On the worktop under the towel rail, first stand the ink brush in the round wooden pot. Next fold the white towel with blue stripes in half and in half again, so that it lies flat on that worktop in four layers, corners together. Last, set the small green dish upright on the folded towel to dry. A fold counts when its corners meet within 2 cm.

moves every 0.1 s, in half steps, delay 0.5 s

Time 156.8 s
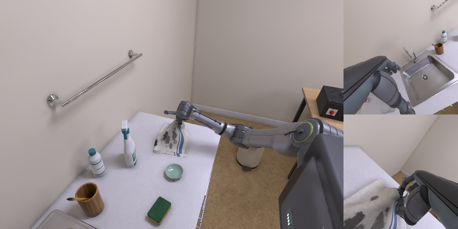C536 R509691484494599509509492599000t521544627i527561630m508554574r488551567l474550560e588668430 L463577227500600500594500465114t518513647i525376648m505376649r485375645l467377622e546522153

R502536515457498505500
R504528509467500504500
R501518503477500503500
hold
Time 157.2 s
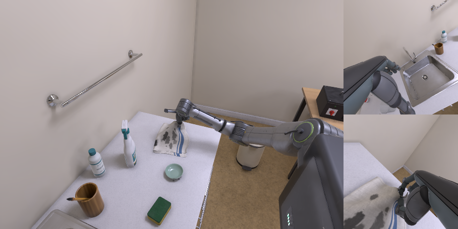C536 R508695486494600497509503600000t521544627i527561630m508554574r488551567l474550560e588665432 L463577227500600500594500465114t518513647i525376648m505376649r485375645l467377622e546522152

R501500498495500501500
hold
hold
hold
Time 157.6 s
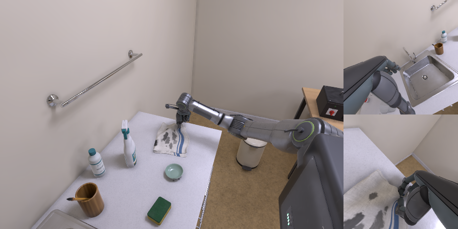C536 R508701487493596473508528596000t521544628i526561630m508554574r488551567l474550560e587658437 L463577227500600500594500465114t518513647i525376648m505376649r485375645l467377622e546522152

hold
Rt500503498i497498497m500499503r500499502l501499502
R503498499t499491501i495512499m500499507r500499505l501498507
Rt499482501i495523500m500497510r500496508l501498506
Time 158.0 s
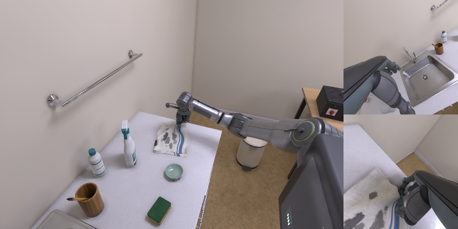C536 R508702487492595469508531595000t521544628i526561630m508554574r488551567l474550560e586657438 L464577227500600500594500465114t518513647i525376648m505376649r485375645l467377622e546522152

Rt500480502i496522500m500499510r500498509l501498508
R501498498t500488501i497516500m500500507l500499505
Rt500495499l500499503
Rr500500502l500500501
Rr500500501
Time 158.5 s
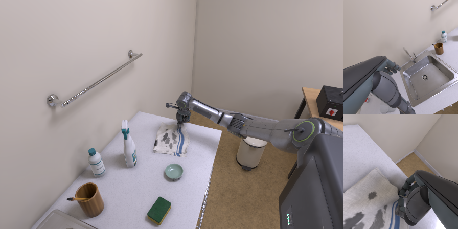C536 R508702487492595469508531595001t520540628i523567629m508553579r488550570l475548565e586657438 L463577227500600500594500465114t518513647i525376648m505376649r485375645l467377622e546522152

hold
R502496501
hold
hold
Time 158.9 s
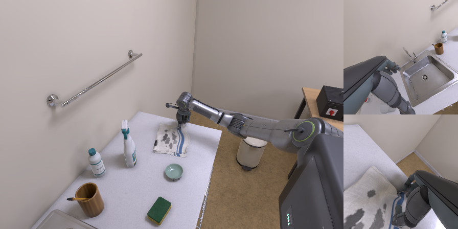C536 R508702487492595469508531595028t520524628i519587629m508552588r488548578l475546571e586657438 L463577227500600500594500465114t518513647i525376648m505376649r485375645l467377622e546522152

R502498501
hold
R502496501
R502496501
hold
R502498501
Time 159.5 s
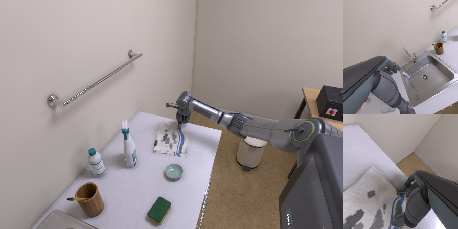C536 R508702488492595469508531595028t520524628i519588629m508552588r488548579l475546571e586657438 L463577227500600500594500465114t518513647i525376648m505376649r485375645l467377622e546522152

R502496501
R503496502
R504494505
R504494509
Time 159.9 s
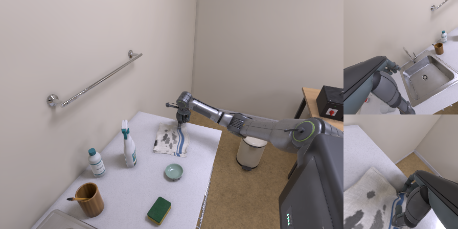C536 R508702488492595469508531595028t520524628i519588629m508552588r488548579l475546571e586656438 L463577227500600500594500465114t518513647i525376648m505376649r485375645l467377622e546522152

R504492516
R506490522503500499500
R511484525507500500500
R513474522514500499500
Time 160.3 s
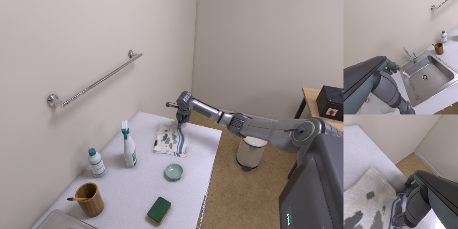C536 R509702489492595469508531595028t520524628i519588629m508552588r488548579l475546571e586656438 L463577227500600500594500465114t518513647i525376648m505376649r485375645l467377622e546522152

R519460511524500498500
R523452500532500498500
R529452482534500497500
R531460472533500496500
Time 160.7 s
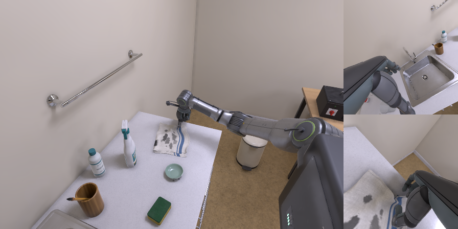C536 R509701492492595470508531595028t520524628i519588629m508552588r488548579l475546571e585655439 L463577227500600500594500465114t518513647i525376648m505376649r485375645l467377622e546522152

R526470469527500498500
R521482473520500498500
R513490482
hold
